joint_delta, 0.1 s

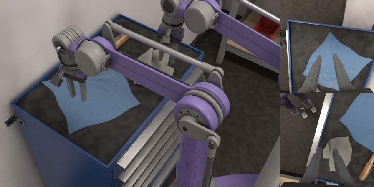R joints -37 21 84 -1 85 69, 438 149 1136, 1 3 -100, 54 84 3, 30. L joints 41 4 93 3 86 -74, 336 468 1114, 2 1 -100, 54 84 2, 30. Torso joints 332. Camera -391 416 1974, 63 -13 -77, -18 -98 2

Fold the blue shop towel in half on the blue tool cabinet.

R472513552506496617500 L520507546503496390500
